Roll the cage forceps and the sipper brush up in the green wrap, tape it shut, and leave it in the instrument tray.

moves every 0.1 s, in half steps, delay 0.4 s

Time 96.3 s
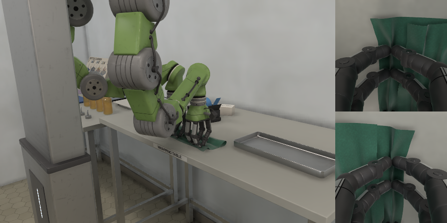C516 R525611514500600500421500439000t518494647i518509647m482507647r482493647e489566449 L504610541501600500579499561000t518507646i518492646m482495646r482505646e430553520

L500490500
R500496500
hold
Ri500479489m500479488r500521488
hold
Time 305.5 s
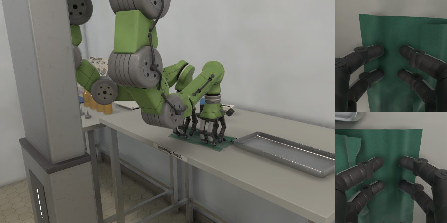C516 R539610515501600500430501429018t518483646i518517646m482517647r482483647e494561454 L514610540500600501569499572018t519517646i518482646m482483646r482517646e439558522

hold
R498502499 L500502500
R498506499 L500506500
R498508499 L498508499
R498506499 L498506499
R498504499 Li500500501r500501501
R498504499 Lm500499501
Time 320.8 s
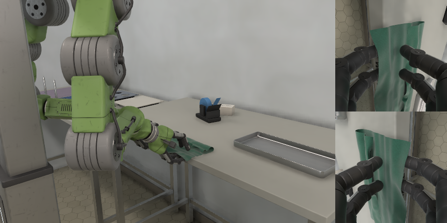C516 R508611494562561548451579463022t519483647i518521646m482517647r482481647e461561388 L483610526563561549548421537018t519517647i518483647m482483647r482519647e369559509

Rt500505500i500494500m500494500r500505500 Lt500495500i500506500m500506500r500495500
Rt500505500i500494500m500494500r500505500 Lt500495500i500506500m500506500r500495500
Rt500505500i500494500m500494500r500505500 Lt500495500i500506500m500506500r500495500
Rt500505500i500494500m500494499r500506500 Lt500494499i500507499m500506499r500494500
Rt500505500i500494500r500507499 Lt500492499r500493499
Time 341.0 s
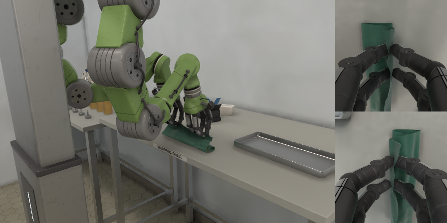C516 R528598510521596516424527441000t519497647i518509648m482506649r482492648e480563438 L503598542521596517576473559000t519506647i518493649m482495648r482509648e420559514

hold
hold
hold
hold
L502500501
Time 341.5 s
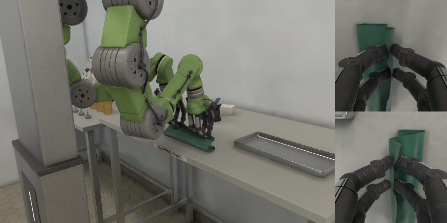C516 R530599511521597516424526441000t519497647i518509648m482506649r482492648e480563438 L506599544520596516576474559000t519506647i518493649m482495648r482509648e420559515

hold
hold
hold
hold
hold
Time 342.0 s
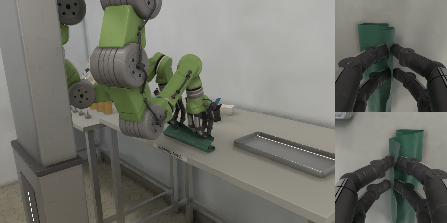C516 R530599511521597516424526441000t519497647i518509648m482506649r482492648e480563438 L505599543521596517576474559000t519506647i518493649m482495648r482509648e420559515

R500500500
hold
hold
hold
hold
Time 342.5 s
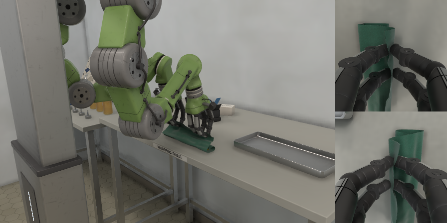C516 R530599511521597516424526441000t519497647i518509648m482506649r482492648e480563438 L505599543521596517576473559000t519506647i518493649m482495648r482509648e420559515

hold
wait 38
R503502502493500509500 L503502502493500509500
R508504506486500517500 L508504506486500517500
R511504509483500522500 L513504510484500520500
R511506509483500522500 L513504510484500520500
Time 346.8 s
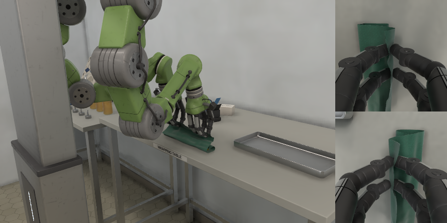C516 R530599511521597516424526441000t519497647i518509648m482506649r482492648e480563438 L505599543521596517576474559000t519506647i518493649m482495648r482509648e420559515

R509504507484500520500 L511504509484500520500
R508504506487500520500 L509504507484500520500
R506504505487500520500 L508504506485500519500
R508506506486500517500 L508504506486500517500
R508508506488500516500 L509506507488500516500
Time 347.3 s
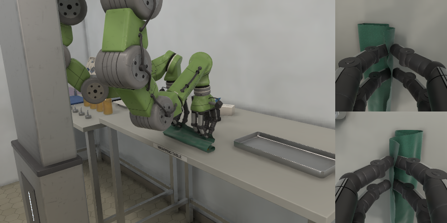C516 R532601513505600504421506439000t519497648i518509648m482507649r482492648e487560448 L508600545506600505579492561000t519506647i518493649m482495648r482509648e431556518

R508508506488500516500e530470534 L509508507488500516500e527490514
R508508506488500516500 L508508506488500516500
R509508507489500514500 L505508507488500516500
R508510506489500514500 L505506507489500514500
R506506505489500514500 L505506507489500514500
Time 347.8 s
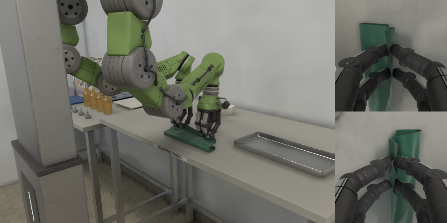C516 R534603514489599492422486440000t519497647i518509648m482507649r482492648e495555457 L510602547490599492579513561000t519506647i518493649m482495648r482509648e444551524

R505506504490500513500e518488519 L508506506490500513500e541472522
R506506505491500511500 L506508505490500513500
R506508505490500513500 L506508505491500511500
R506506505491500511500 L505506504493500509500
Rr500527485 L503502502495500506500
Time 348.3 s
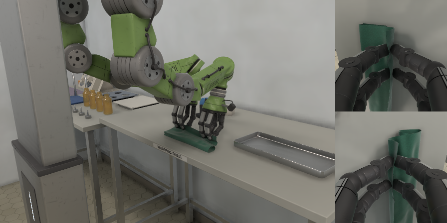C516 R535605516476595481425469442000t519497647i518510648m482507649r482492648e502548466 L511605548476595482576530558000t519506647i518493649m482495648r482509648e454546529

R501500498499500502500
L497498498
hold
R497498498
hold
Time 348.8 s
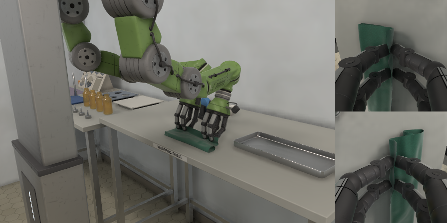C516 R537607517468591475427460444000t519497647i518510648m482507649r482492648e508545472 L513606549468592476573540556000t519506647i518493649m482495648r482509648e462541533

hold
hold
hold
hold
hold
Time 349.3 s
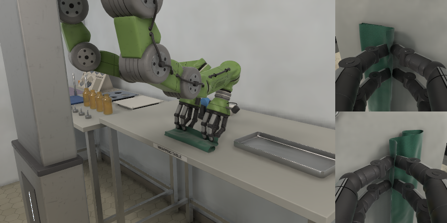C516 R537607516468591475427459444000t519497647i518510648m482507649r482492648e508545472 L513606549468592476573540556000t519506647i518493649m482495648r482509648e462541533

hold
hold
hold
hold
hold
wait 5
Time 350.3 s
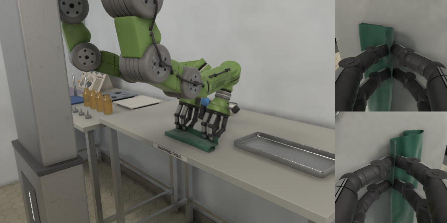C516 R537607516468591475427459444000t519497647i518510648m482507649r482492648e508545472 L513606549468592476573540556000t519506647i518493649m482495648r482509648e462541533

L498498499
hold
hold
hold
hold
hold
hold
hold
hold
hold
hold
hold
hold
hold
hold
Rt500518490
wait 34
R500498500
R502500501 L500500500
R502500501 Le505492504
R502500501 L500502500500498500500
R503498502
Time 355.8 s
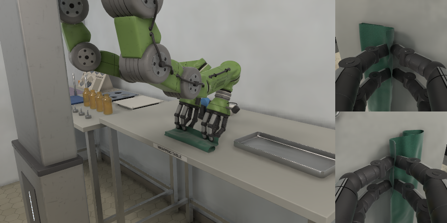C516 R537607516468591475427459444000t519497647i518510648m482507649r482492648e508545472 L513606549468592476573540556000t519506647i518493649m482495648r482509648e462541533

R502502501e505490507 L500502500e503504502
hold
hold
hold
hold
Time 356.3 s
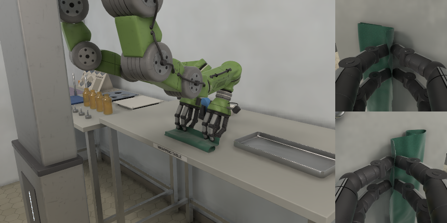C516 R538607517468591475428459444000t518497647i518510648m482507649r482492648e509544473 L513607549468592475572540557000t519506647i518493649m482495648r482509648e463541534

hold
R498498499
Rr500526486 Li500530483r500472485
Rt500509493i500481489m500480488r500518490 Lt499489493i500520488m500518489r500481489
R498498499t500494498i500498496m500499495r500500497 L496500499t499504498i500501495m500499496r500499496
R500498500t500483500i500510498m500513497r500488499 L497502498t499514499i500488497m500485498r500511498
R500498500500500497500t500482501i500513499m500515498r500485500 L497502498501502498500t499516500i500485498m500483499r500513499
R502498501t500486501m500515500r500486501 Li500485501m500484501r500513501
R502498501504500495500t500495500i500506501m500507501r500494501 L500498500504500495500t500504501i500493501m500493501r500506501
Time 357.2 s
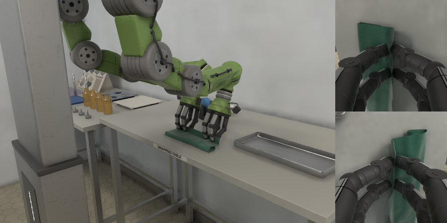C516 R538607518468591475427459444000t519497646i518510648m482507649r482492647e509543473 L513607550469592476572540557000t519506647i518493649m482495648r482509648e463541534

R503496502506500492500i500501501m500502501 L502498501506500492500
R503496502509500489500t500501500 L503498502507500491500t500499500
R502498504510500487500m500499500 L505498504510500487500m500501500r500499500
R502500504510500487500 L506498505510500487500
R502498501507500491500 L503498502507500491500
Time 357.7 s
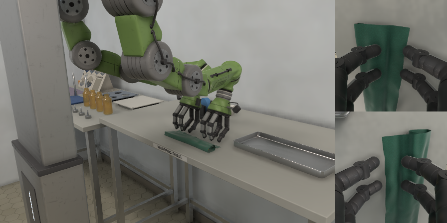C516 R539607518470592476427461444028t519478647i518521646m482522646r482478646e509544473 L513607550470592477573538556027t518522646i518479646m482478646r482521647e462542533

hold
R500498500 L500498500
hold
R498498499t500498500i500503500m500502500r500498500e503508502 L498498499t500503500i500498500m500497500r500503500e502510501
R498492499501502498500 L497492498502500497500t500509500i500492500m500492500r500509500
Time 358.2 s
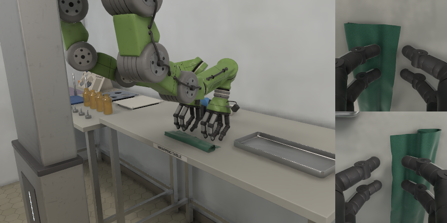C516 R540607519479596483423473442026t519479647i518521647m482522647r482478647e505548470 L515607551479596484576527559027t518521646i518478647m482479647r482521647e458545531

R498486499504502495500t500498500 L496484499505500494500t500514500i500487500m500486500r500514500
R497480500505502494500 L497478500507500491500t500516500i500483500m500483500r500517500
R497480500505502494500 L497482500506498492500
R499480502503504492500 L497482500506498492500t500506500
R500480503503506492500 L497484500505500494500
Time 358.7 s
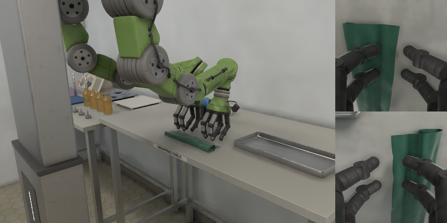C516 R540607520479596484423474442030t519477647i518523647m482523647r482477647e505549469 L515607551480597484577526559032t518525647i518476647m482476647r482524647e457547530

R502480504505508494500 L497484500505500494500
R502478504505508494500 L497484500505500494500
R503476505505510494500 L494486501505500494500
R502474507503512492500 L493486499505500494500
R503472510503516492500 L490486497504500495500
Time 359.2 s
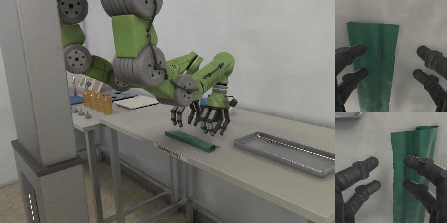C516 R541602520485598488420481443032t519476647i518524647m482523647r482477647e503549467 L515602552487599490578517561064t518540647i518460647m482460647r482540647e453548528

R502470514505520494500 L485484496504500495500
R504466518505526494500 L484484495504500495500
R502464520505530494500 L479484494504500495500
R504464521505532497500 L479484494504500495500
R503466522505534497500 L479484494504500495500
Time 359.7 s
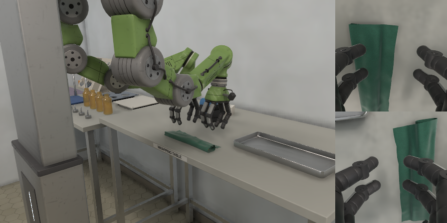C516 R542596522490599493414488451032t519476647i518524647m482523647r482477647e502549467 L514599552492600494578510561065t518541647i518459647m482459647r482541647e449549527

R504466524505536497500 L478486493504500495500
R503468525507538498500 L478486493
R506468528507538498500 L478490493502500497500
R506470528506538499500 L479490494
R505472529506538499500 L481492492502500497500
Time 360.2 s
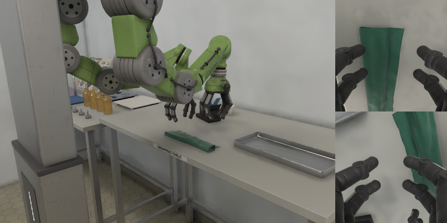C516 R543588528494600500403494475032t519476647i518524647m482523647r482477647e503548469 L510595551497600497579504562065t518541647i518459647m482459647r482541647e442550524

R505476529506536502500 L484492495
R505482529505534504500 L485494496
R508484529505534504500 L488496496
R506490528505532504500 L491498495
R506490528505530504500 L492498497
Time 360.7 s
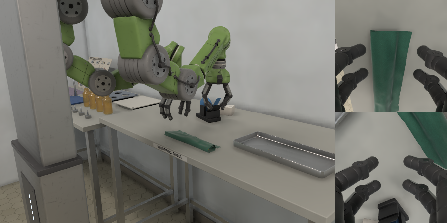C516 R545580537496600507401495512032t519476647i518524647m482523647r482477647e506546475 L504592549501600500579499562065t518541647i518459647m482459647r482541647e435550521

R505492529503530505500 L492496497
R504492531503530505500 L491496498
R504494531503530505500 L491498498
R504492534503530505500 L491500498
R503492535503530505500 L494498498
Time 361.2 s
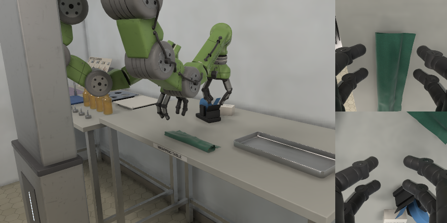C516 R547577544495599511408491537032t519476647i518524647m482523647r482477647e509545479 L502591549501600500579500562065t518541647i518459647m482459647r482541647e433550520

R503492535503528505500 L494498498
R506494535502528507500 L494498498
R507494536504530508500 L494498498
R507494536504530508500
R506494538504530508500 L494498498
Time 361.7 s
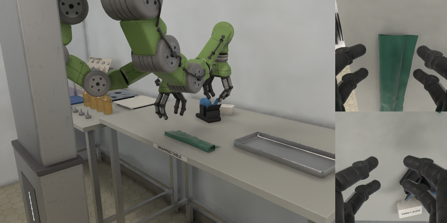C516 R548576553494599515421486560032t519476647i518524647m482523647r482477647e512543485 L501591549501600500579500562065t518541647i518459647m482459647r482541647e432550520

R505496539504528508500
R503498541504528508500
R505496542502528507500
R505496539502528507500
R503496525503518505500
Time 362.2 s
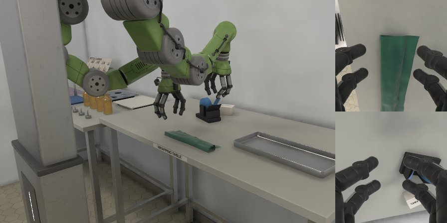C516 R550575564491598519443479579032t519476647i518524647m482523647r482477647e516536492 L499591549501600500579500562065t518541647i518459647m482459647r482541647e431550519

R499498507
Re500486500
Re500486500
L497498498
hold
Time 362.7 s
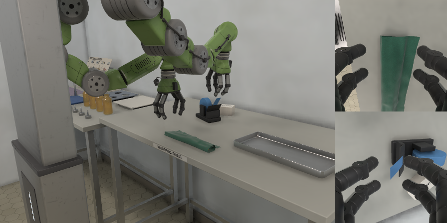C516 R551574574489597522462475589032t519476647i518524647m482523647r482477647e518531496 L499591549501600500579500562065t518541647i518459647m482459647r482541647e431550519

R500498497
Re502482501
Re502482501
R500498497
Re500482503
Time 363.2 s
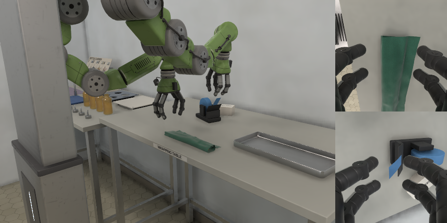C516 R551574574489597523461475589032t519476647i518524647m482523647r482477647e517531496 L499591549501600500579500562065t518541647i518459647m482459647r482541647e431550519

Re500482503
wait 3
R497502498
R494506498
R493508499498500499500
R493508499
R493508502
R494510501
R494508501
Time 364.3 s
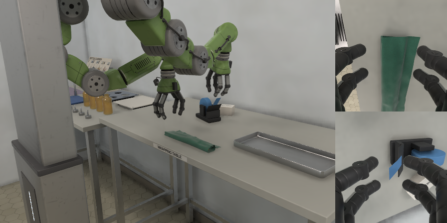C516 R551575574489597522461475589032t519476647i518524647m482523647r482477647e517531496 L499591549501600500579500562065t518541647i518459647m482459647r482541647e431550519

R494510498
R494510498
R494510498
R494508498
R494508498
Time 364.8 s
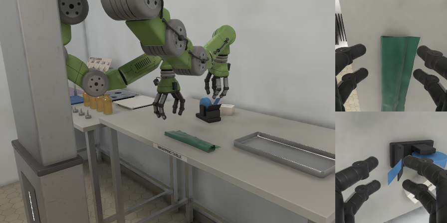C516 R549578575489597522461476589032t519476647i518524647m482523647r482477647e516532496 L499591549501600500579500562065t518541647i518459647m482459647r482541647e431550519

hold
hold
hold
R500502497501500498500
R501504498
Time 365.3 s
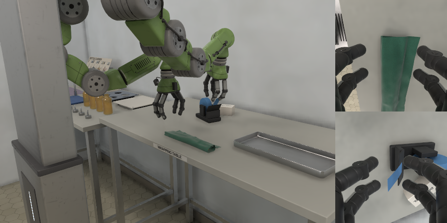C516 R548581575489597522461476589032t519476647i518524647m482523647r482477647e515533496 L499591549501600500579500562065t518541647i518459647m482459647r482541647e431550519

R502506501
R504504501
R504506501
R504506501
R502506501
hold
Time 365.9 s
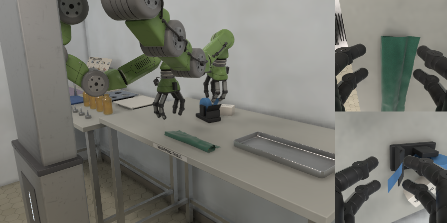C516 R549581575490597522461475589032t519476647i518524647m482523647r482477647e515533496 L499591549501600500579500562065t518541647i518459647m482459647r482541647e431550519

R498500499
R500500497
hold
hold
Rt500503500i500496500m500497500r500504500
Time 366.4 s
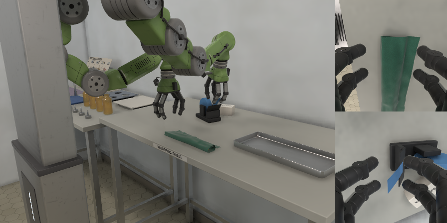C516 R550583576490597522461475589032t519476647i518524647m482523647r482477647e516532496 L499591549501600500579500562065t518541647i518459647m482459647r482541647e431550519

Rt500505500i500494500m500495500r500506500
Rt500505500i500494500m500495500r500506500
Rt500505500i500494500m500495500r500506500
Rt500505500i500494500m500495500r500506500
Rt500505500i500494500m500495500r500506500
Rt500505500i500494500m500495500r500506500
Rt500505500i500494499m500495500r500506499
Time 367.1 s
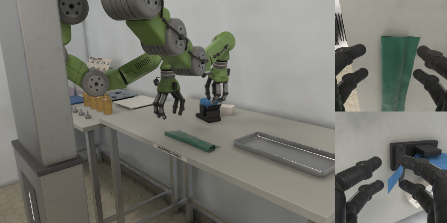C516 R550584576490597522461475589021t519481647i518519647m482519647r482482647e516532496 L499591549501600500579500562065t518541647i518459647m482459647r482541647e431550519

Rt500505500i500494499m500495500r500506499
Rt500505500i500494500m500495500r500506500
Rt500505500i500495500m500494500r500505500
Rt500505500i500495500m500494500r500505500
Rt500505499i500494499m500493499r500506499
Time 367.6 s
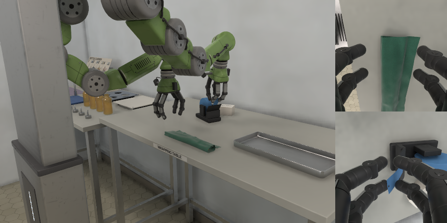C516 R550584576490597522461475589005t519489647i518510647m482512647r482490647e516532496 L499591549501600500579500562065t518541647i518459647m482459647r482541647e431550519

Rt500506499i500493499m500492499
Rt500503499i500495498m500494498r500506498
Rt500508496i500488494m500487494r500513494
Rt500513494i500480490m500479490r500521490
Rt500517491i500476487m500475486r500526486
hold
Rt500516492
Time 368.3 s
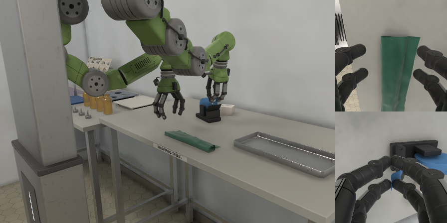C516 R550584576490597522461475589000t519494648i518506648m482508649r482493649e516532496 L499591549501600500579500562065t518541647i518459647m482459647r482541647e431550519

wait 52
R497498500501500498500
R493496505
R492494507500500497500
R492494507500500497500
R493494505500500497500
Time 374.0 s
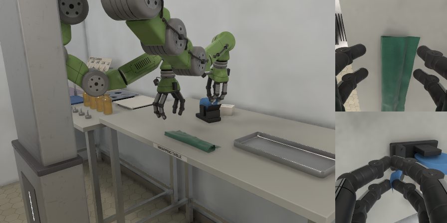C516 R550584576490597522461475589000t519495647i518505648m482508648r482494648e516532496 L499591549501600500579500562065t518541647i518459647m482459647r482541647e431550519

R493492505
R493492505501500498500
R495492503501500498500
R495492503500500497500
R495492503500502497500
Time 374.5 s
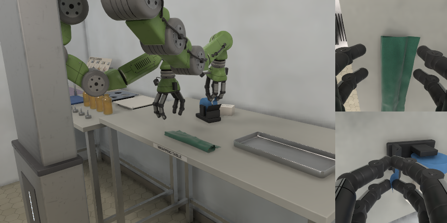C516 R549583578492597522461476589000t519495647i518505648m482508648r482494648e515531498 L499591549501600500579500562065t518541647i518459647m482459647r482541647e431550519

R493492502502502497500
R496492502
R494492501501500498500
R494490501500500497500
R496490499
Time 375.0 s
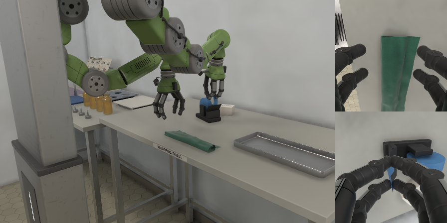C516 R548581580494597522461477589000t519495647i518505648m482508648r482494648e514530499 L499591549501600500579500562065t518541647i518459647m482459647r482541647e431550519

R497490498502500497500
R497490498
R497490498
R498488499501502498500
R500488497502502497500
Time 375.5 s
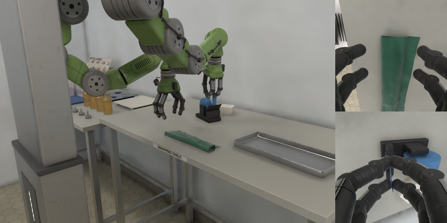C516 R547580581496597523461477589000t519495647i518505648m482508648r482494648e513531499 L499591549501600500579500562065t518541647i518459647m482459647r482541647e431550519

R498488496
R495486496500500497500
R495486496500500497500
R498488496502500497500
R498490496
